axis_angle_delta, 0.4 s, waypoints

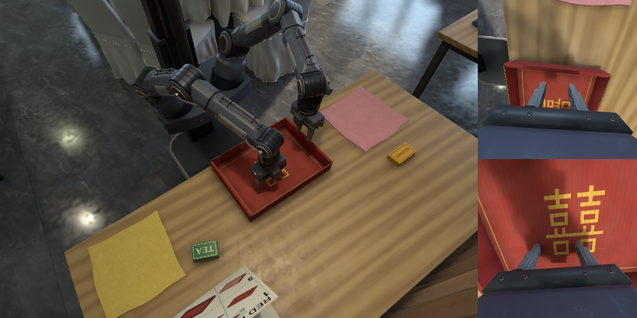R 635 -47 795, 0 0 -100, 1 100 0, 70. L 597 135 887, 0 0 -100, 100 1 0, 44. Base. Camera 1035 -358 1706, -49 25 -83, 56 83 -8

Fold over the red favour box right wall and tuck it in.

right position: 0.4 0.0 -0.2; rotation: -0.72 -0.50 -0.48 0.3
left position: 0.0 0.0 0.0
base: 0.0 0.0 0.0
